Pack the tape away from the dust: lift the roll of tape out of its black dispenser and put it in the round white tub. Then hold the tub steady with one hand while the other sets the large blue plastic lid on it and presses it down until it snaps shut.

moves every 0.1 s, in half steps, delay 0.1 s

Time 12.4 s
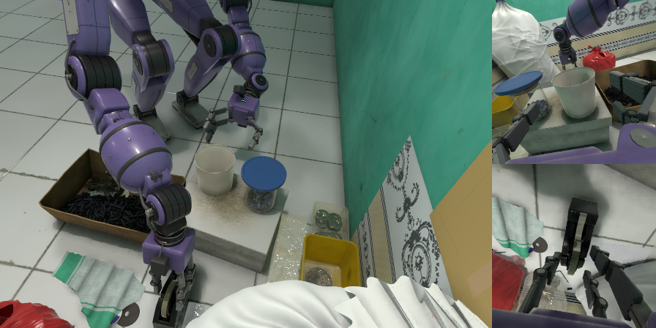C546 R464685326497596473598498482046e420595404 L496654421468523408405497532128e493596546

R500500500500500500471
hold
hold
hold
hold
R500478500
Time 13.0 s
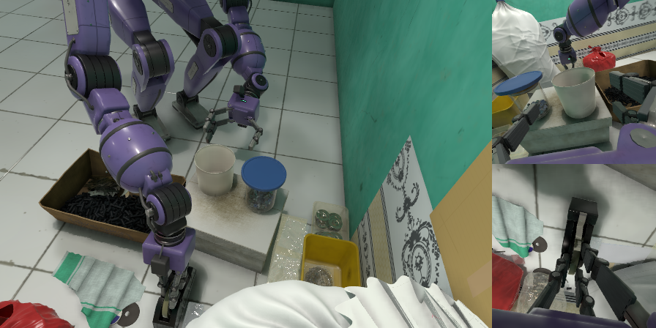C546 R464685326497596473598498482018e420595404 L496654421468523408405497532128e493596546

R500454500
R498442501
R500440503
R503436510
R508432522503502500500
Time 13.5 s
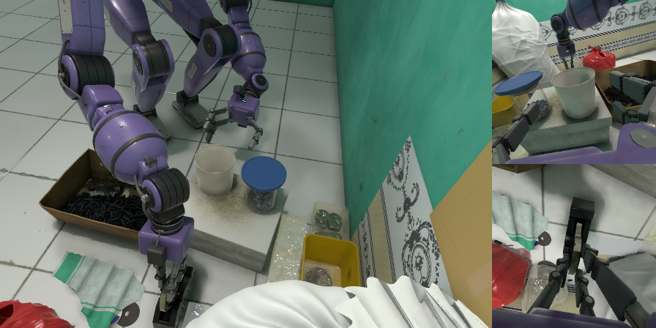C546 R464673327498596473598497482018e415596405 L496654421468523408405497532128e493596546

R511422535506502501500
R511412548507500499500
R513410554507500499500e484500508
R519414557508500501500
R521420563510500500500
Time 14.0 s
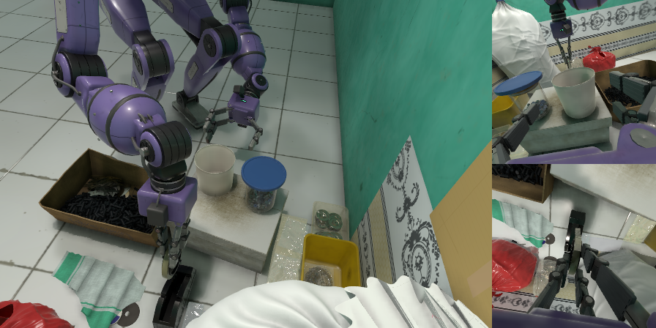C546 R466651337499597476598497482018e410597408 L496654421468523408405497532128e493596545

R522426570510500500500
R524438582508500501500
R527452592507502499500
R531470599507500499500
R536484603507500499500e503508519
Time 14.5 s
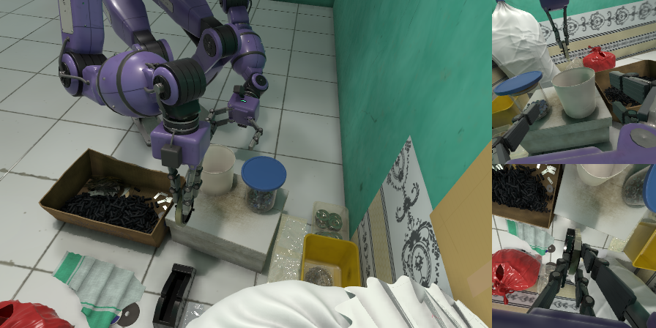C546 R472632358500598483598497481018e412599414 L496654421468523408405497532128e493595545

R534492604507500499500e468488474
R529496604509500498500e458474446
R527496605510500500500e472474448
R528496599510500500500e493478457
R524498582e503486469
